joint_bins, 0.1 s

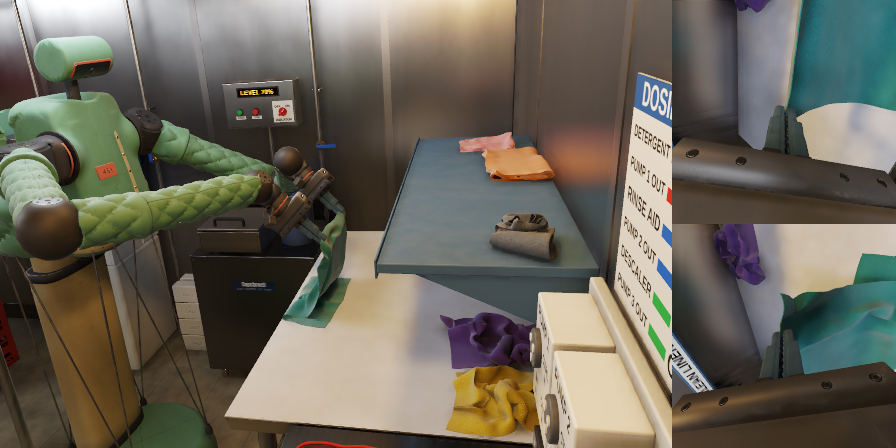R joints 88 45 -96 115 -137 63 -20, 841 -108 1131, 70 16 -70, -68 -16 -72, 2. L joints 52 35 -52 117 27 -89 -36, 822 116 1129, 72 -4 -70, -70 4 -72, 2. Torso joints 801. Base. Camera 1308 -1341 1646, -30 89 -34, 95 30 -8

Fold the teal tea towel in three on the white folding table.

129 128 129 129 132 129 127 0 129 128 129 130 130 125 128 5 128 128 128 128
